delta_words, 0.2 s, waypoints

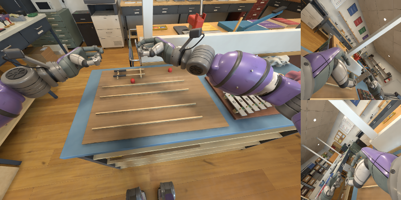R -52 171 369, -99 7 -12, -12 0 99, 10, tips 18 29 107, 18 63 108, 7 44 63, -10 42 56. L -164 181 343, 99 1 14, 14 0 -99, 16, tips 17 -26 107, 17 -69 108, 6 -43 75, -10 -40 66. Base. Head -8 52. Camera 409, 0 79 62, 100 0 0

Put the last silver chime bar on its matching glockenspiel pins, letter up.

R left 4 up 9 near 7 ccw 1 tipleft 4 close 10t500507497i501492497m500500500r500500500 L right 50 away 11 tipaway 0 open 1t500501500i500500500m499500500r500500500 B500500500
